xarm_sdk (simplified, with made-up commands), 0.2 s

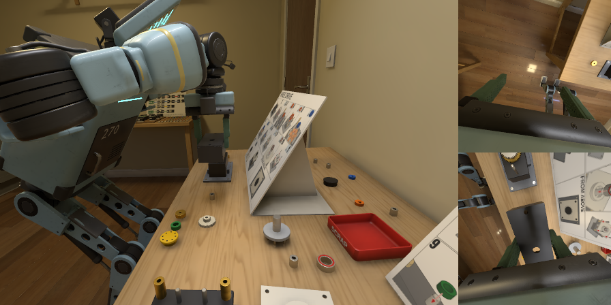R 497 -247 159, 0 0 -100, 100 0 0, 55. L 448 363 248, 0 0 -100, 0 -100 0, 110. Base. Camera 570 -757 297, -6 95 -30, 100 5 -5
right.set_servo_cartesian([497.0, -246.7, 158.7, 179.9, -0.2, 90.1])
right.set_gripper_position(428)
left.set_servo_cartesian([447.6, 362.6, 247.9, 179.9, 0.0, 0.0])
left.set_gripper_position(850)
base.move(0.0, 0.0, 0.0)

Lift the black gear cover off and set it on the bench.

right.set_servo_cartesian([501.5, -288.6, 153.7, 179.9, 0.0, 90.0])
right.set_gripper_position(351)
left.set_servo_cartesian([447.6, 362.7, 247.6, 179.9, 0.0, 0.0])
